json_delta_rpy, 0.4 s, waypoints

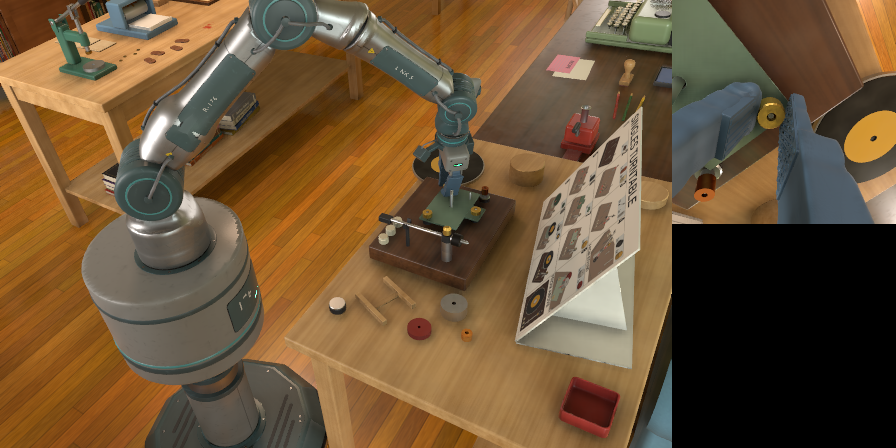R 564 298 71, -8 23 -97, -33 91 24, 18. Base. Camera 663 -803 876, -25 73 -63, 97 24 -10

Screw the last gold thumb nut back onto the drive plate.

{"arm": {"position": {"x": 8.7, "y": -0.7, "z": -2.6}, "rotation": {"roll": -0.1, "pitch": 0.2, "yaw": -52.8}, "grip": 0.14}, "base": {"forward": 0.1, "left": 0.0, "turn_left": 0.0}}
